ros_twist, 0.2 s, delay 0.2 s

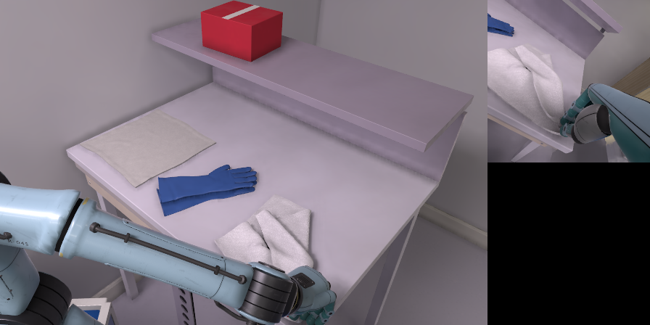R 587 85 37, 4 5 -100, 74 67 6, 0, tips 18 48 149, 25 63 150, 4 59 150, -15 57 145, -33 60 130. Camera 457 -380 788, 3 79 -61, 100 -4 0

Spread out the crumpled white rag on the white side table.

twist: {linear: {x: 0.000, y: 0.000, z: 0.000}, angular: {x: 0.00, y: 0.00, z: 0.00}}
gripper: {position: 0.000}
thumb: {thumb_x: 0.000, thumb_y: 0.000, thumb_z: 0.000}
index: {index_x: 0.000, index_y: 0.000, index_z: 0.000}
middle: {middle_x: 0.000, middle_y: 0.000, middle_z: 0.000}
ring: {ring_x: 0.000, ring_y: 0.000, ring_z: 0.000}
little: {little_x: 0.000, little_y: 0.000, little_z: 0.000}
